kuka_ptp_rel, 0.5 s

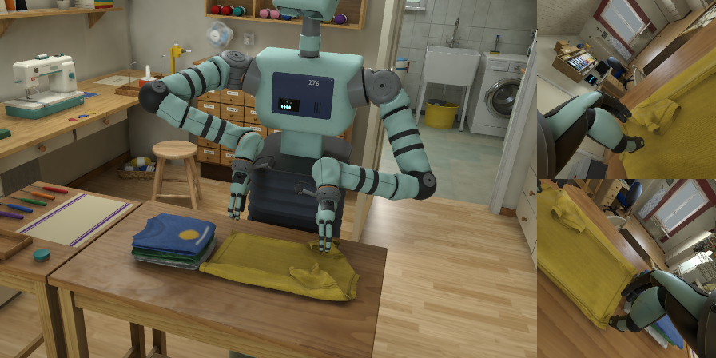R joints 79 46 -104 133 57 -103 152, 355 -105 79, 0 0 -100, 100 -3 0, 36, tips 12 15 105, 18 64 106, 4 63 105. L joints 27 35 -49 121 26 -112 110, 444 149 77, 25 7 -97, -94 -23 -26, 37, tips 12 -14 105, 18 -64 105, 4 -64 105. Torso joints 289. Base. Camera 1459 247 689, -89 -22 -40, -26 96 5

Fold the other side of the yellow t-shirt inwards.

R: PTP_REL {A1 -2.94, A2 -1.50, A3 -1.55, A4 -1.94, A5 -3.67, A6 0.18, A7 0.64}
R: GRIP(36.3)
L: PTP_REL {A1 -9.91, A2 -2.50, A3 5.23, A4 10.02, A5 8.48, A6 -13.89, A7 3.26}
L: GRIP(36.9)
